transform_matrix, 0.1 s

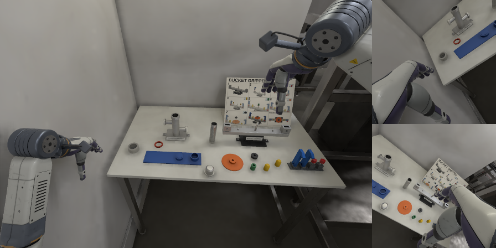R 582 -212 1287, 0 0 -100, 100 0 0, 96, tips 15 -12 123, 21 106 124, 4 106 125, -13 107 122, -28 104 102. L 512 359 1053, 0 0 -100, -100 0 0, 96, tips 15 12 123, 21 -106 124, 4 -106 125, -13 -107 122, -28 -104 102. Base. Camera 137 5 1538, 78 5 -62, 6 -100 0
right matrix: 0.000 1.000 -0.001 0.582 1.000 0.000 0.000 -0.212 0.000 -0.001 -1.000 1.287; gripper: 0.096; thumb: 0.015 -0.012 0.123; index: 0.021 0.106 0.124; middle: 0.004 0.106 0.125; ring: -0.013 0.107 0.122; little: -0.028 0.104 0.102
left matrix: 0.000 -1.000 0.000 0.512 -1.000 0.000 0.000 0.359 0.000 0.000 -1.000 1.053; gripper: 0.096; thumb: 0.015 0.012 0.123; index: 0.021 -0.106 0.124; middle: 0.004 -0.106 0.125; ring: -0.013 -0.107 0.122; little: -0.028 -0.104 0.102
base: 0.000 0.000 0.000

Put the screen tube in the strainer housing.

right matrix: 0.000 1.000 0.000 0.581 1.000 0.000 0.000 -0.212 0.000 0.000 -1.000 1.288
left matrix: 0.000 -1.000 0.000 0.512 -1.000 0.000 0.000 0.359 0.000 0.000 -1.000 1.054
base: 0.000 0.000 -0.004
